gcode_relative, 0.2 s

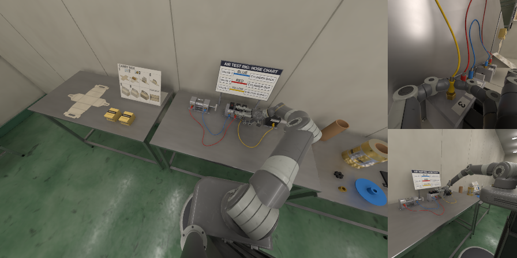R 728 -82 49, 6 76 -64, 4 64 77, 6, tips 0 -17 157, 30 123 159, 0 12 159, -30 126 156. Base. Camera 9 170 888, 55 11 -83, 19 -98 0

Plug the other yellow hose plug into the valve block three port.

G91 G1 X5.8 Y-0.1 Z1.3 A0.0 B0.0 C0.0 S0.0
